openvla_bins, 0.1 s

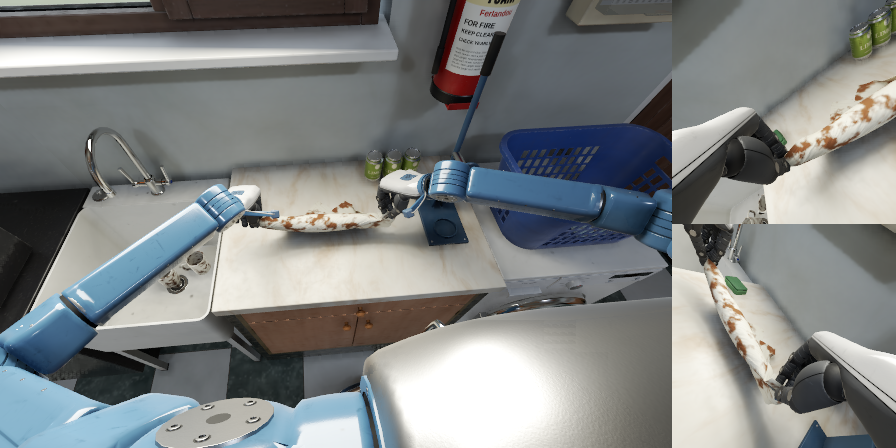R 171 -36 947, -1 56 83, -58 -68 45, 0, tips 20 60 177, 30 82 177, 5 80 179, -18 75 173, -39 78 155. L -243 -1 927, 0 56 83, 8 83 -56, 0, tips 18 -70 174, 25 -81 180, 4 -70 178, -18 -70 172, -40 -73 155. Camera 1791, 0 -57 -82

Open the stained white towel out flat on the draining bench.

129 146 128 127 128 128 0 128 128 128 128 128 128 128 128 128 128 128 128 128 128 128 129 146 128 128 128 128 0 128 128 128 128 128 128 128 128 128 128 128 128 128 128 128
